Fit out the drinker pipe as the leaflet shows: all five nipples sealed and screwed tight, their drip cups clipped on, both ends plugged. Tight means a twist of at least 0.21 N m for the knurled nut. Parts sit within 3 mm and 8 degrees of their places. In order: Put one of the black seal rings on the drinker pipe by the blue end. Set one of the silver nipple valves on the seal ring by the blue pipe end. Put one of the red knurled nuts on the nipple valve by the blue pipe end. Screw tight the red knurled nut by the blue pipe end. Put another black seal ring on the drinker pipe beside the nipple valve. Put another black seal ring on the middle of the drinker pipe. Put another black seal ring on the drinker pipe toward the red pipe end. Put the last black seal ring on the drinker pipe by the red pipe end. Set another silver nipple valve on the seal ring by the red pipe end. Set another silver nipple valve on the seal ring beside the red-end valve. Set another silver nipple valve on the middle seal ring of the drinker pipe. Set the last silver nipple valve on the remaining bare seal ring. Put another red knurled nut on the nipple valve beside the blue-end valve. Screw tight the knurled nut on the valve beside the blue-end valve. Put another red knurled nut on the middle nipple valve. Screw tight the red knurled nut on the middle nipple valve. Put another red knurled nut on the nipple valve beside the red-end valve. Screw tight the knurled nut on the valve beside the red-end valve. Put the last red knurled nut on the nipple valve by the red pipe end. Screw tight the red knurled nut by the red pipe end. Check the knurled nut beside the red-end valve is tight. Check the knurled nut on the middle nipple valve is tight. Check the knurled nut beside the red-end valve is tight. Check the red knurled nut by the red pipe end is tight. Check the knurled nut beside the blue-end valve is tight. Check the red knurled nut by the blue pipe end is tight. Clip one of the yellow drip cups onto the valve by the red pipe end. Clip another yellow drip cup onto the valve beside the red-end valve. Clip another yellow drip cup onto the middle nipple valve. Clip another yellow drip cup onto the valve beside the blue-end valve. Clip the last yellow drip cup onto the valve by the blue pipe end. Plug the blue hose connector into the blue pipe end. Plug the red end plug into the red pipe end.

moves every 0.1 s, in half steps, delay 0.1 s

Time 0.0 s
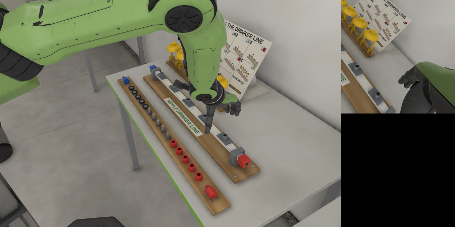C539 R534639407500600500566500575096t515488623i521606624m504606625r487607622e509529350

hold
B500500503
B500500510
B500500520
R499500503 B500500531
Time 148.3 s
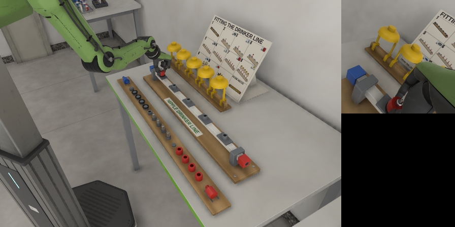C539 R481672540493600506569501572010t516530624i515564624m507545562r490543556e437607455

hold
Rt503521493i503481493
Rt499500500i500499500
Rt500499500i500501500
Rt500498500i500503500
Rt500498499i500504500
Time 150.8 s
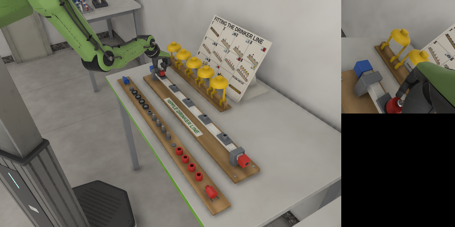C539 R481672540504600497553500585020t516522624i515571626m507544574r490540566e436606456

R496500501490472482500
R494502502492472481500
R494502500494472481500
R496502499494472481500
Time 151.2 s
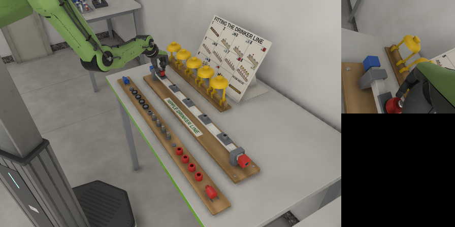C539 R481672540517598493535500594020t516522624i515571626m507544574r490540566e435607457

R496500499494472481500
R496500499496474480500
R495500497498474480500
R497502499498476480500
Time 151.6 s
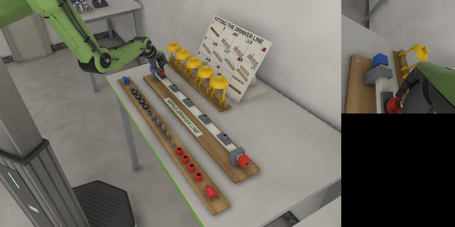C539 R481672540532595494516501599020t516522624i515571626m507544574r490540566e433608455

R497502499499480484500
R497502499499488490500
hold
R500500500500500500500
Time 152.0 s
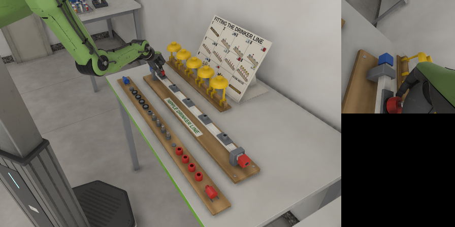C539 R481672540543590499502501600020t516522624i515571626m507544574r490540566e431608453

hold
Rt500503501i500495500
Ri500494500
Rt500504500i500494499
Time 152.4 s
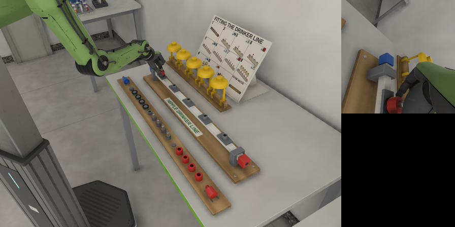C539 R481672540543590499502500600019t516523624i515570626m507544574r490540566e431608453

Rt499505500i499498500
Rt499505500i500499500
Rt499504500
Rt500507498i501490497
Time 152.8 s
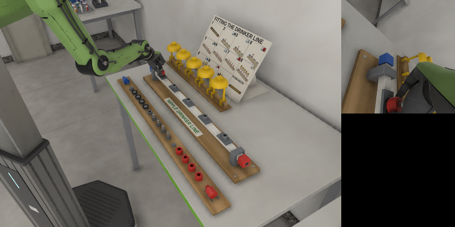C539 R481672540543590499502501600012t515528625i515567626m507544574r490540566e431608453

Rt502522492i504474490m500500497r500500498
Rt504535484i507462482r500500497
Rt505538481i508460479m500500497r500500497
Rm500500497r500500497
R498498501501504504500m500500497r500500497
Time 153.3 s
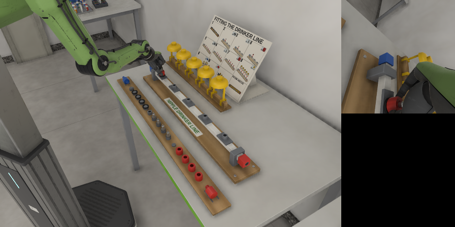C539 R481672540543590499502501600009t516530624i515565625m507544571r490540563e431608453

R499498503500510508500m500500497r500500497
R501498502500514513500m500500497r500501497
R501498502500518515500
R501498502503520516500m500500497r500501498
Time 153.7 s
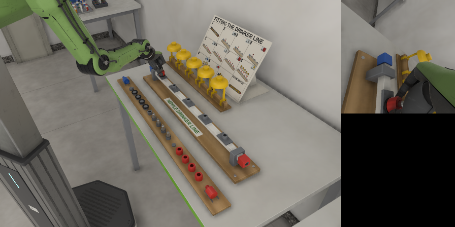C539 R481672540538592497508500600009t515530624i515565625m507544567r490541559e432608454

R503498501503520516500
R503498501503520516500m500500497r500501498
R503498501502520514500
R503496501504520513500
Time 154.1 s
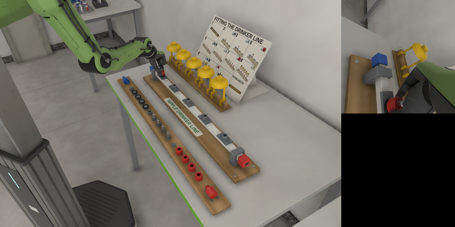C539 R481673540527596494522500598009t514530624i515565625m507544564r490542557e434607456

R503496501504522513500
R503498501504522513500
R503498501504522513500
R503498501506522513500
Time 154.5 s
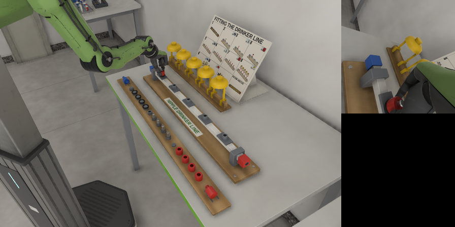C539 R481672540516598494536500593009t514530624i516564625m507544563r490542556e435607456

R503498501506522513500
R503498501506520513500t508538481m500501500r500501500
R503498501508520512500
R500496500508522512500
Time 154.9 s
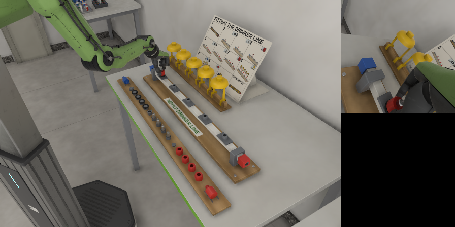C539 R481673540506600496550501587009t514530624i516564625m507544563r490543556e436606457

R501496502508522512500
R501496502508520512500
R501496502509520510500
R501496502509518508500
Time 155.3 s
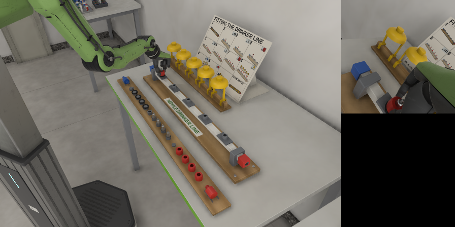C539 R481672540497600501562501578010t515530624i516564625m507545563r490543556e436607456

R501496502506514506500
R501496502504508505500
R501496502503504501500
hold
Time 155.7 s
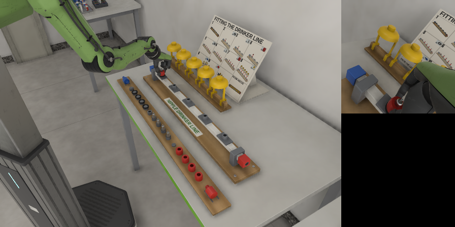C539 R481672540492600506570501572010t515530624i516564625m507545563r490543556e437607455

hold
Rt505530488i505470487
Rt502511497i502489497
Rt500499500i500501500
Rt500498500i500502500
Rt500498500i499504500
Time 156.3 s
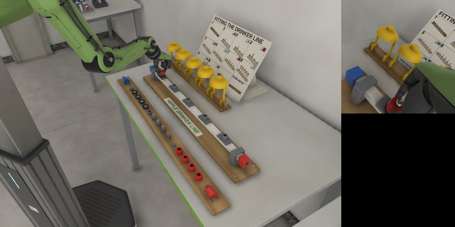C539 R482672540493599507570500572013t515527624i516565625m507545563r490543556e437607455

R498500501t501498499i500504500
Rt501495499i500504500m500499505r500498504
Rt500496500i500502500m500498507r500499505
Rt500498500m499498507r500499505
